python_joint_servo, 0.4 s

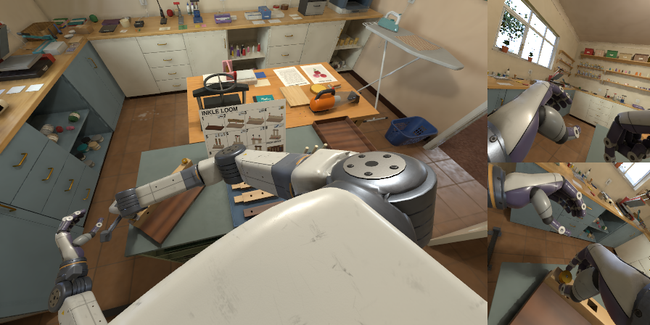R joints 53 -3 -87 68 25 -51 51, 527 189 954, 1 5 -100, 82 57 3, 16, tips 15 26 125, 15 68 125, 7 45 69, -10 42 62, -22 41 55. L joints -1 10 15 78 -56 35 116, 581 290 1007, 68 -67 -31, -70 -46 -55, 46, tips 15 -16 124, 20 -77 125, 4 -77 125, -13 -78 121, -28 -80 109. Torso joints 911. Base. Camera 107 -43 1611, 45 -34 -83, -61 -79 0
right.servo_j([0.918, -0.053, -1.510, 1.184, 0.443, -0.896, 0.882])
right.gripper.move(0.016)
right.move_thumb(0.015, 0.026, 0.125)
right.move_index(0.015, 0.068, 0.125)
right.move_middle(0.007, 0.045, 0.069)
right.move_ring(-0.010, 0.042, 0.062)
right.move_little(-0.022, 0.041, 0.055)
left.servo_j([-0.019, 0.167, 0.266, 1.357, -0.984, 0.619, 2.018])
left.gripper.move(0.046)
left.move_thumb(0.015, -0.016, 0.124)
left.move_index(0.020, -0.077, 0.125)
left.move_middle(0.004, -0.077, 0.125)
left.move_ring(-0.013, -0.078, 0.121)
left.move_little(-0.028, -0.080, 0.109)
torso.move(0.911)
base.move(0.000, 0.000, 0.000)

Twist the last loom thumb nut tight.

right.servo_j([0.918, -0.053, -1.510, 1.183, 0.443, -0.896, 0.882])
right.gripper.move(0.006)
right.move_thumb(-0.001, 0.033, 0.124)
right.move_index(0.031, 0.061, 0.125)
right.move_ring(-0.010, 0.042, 0.061)
right.move_little(-0.021, 0.041, 0.054)
left.move_middle(0.004, -0.078, 0.125)
left.move_ring(-0.013, -0.077, 0.121)
left.move_little(-0.028, -0.080, 0.110)
